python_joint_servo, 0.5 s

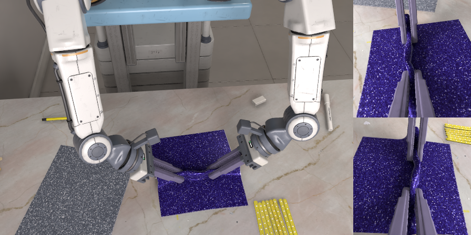R joints -6 68 88 71 49 32, 739 34 777, -3 72 -70, 100 5 1, 9. L joints 14 67 91 61 53 27, 734 122 777, 4 -72 -70, -100 -5 -1, 8. Torso joints 705. Camera 1120 -5 1475, -63 6 -78, 9 100 0
right.servo_j([-0.096, 1.180, 1.540, 1.233, 0.861, 0.561])
right.gripper.move(0.009)
left.servo_j([0.245, 1.166, 1.589, 1.069, 0.934, 0.467])
left.gripper.move(0.008)
torso.move(0.705)

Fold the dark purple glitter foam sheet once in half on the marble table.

right.servo_j([-0.103, 1.141, 1.567, 1.210, 0.851, 0.594])
right.gripper.move(0.004)
left.servo_j([0.239, 1.127, 1.618, 1.055, 0.928, 0.493])
left.gripper.move(0.006)
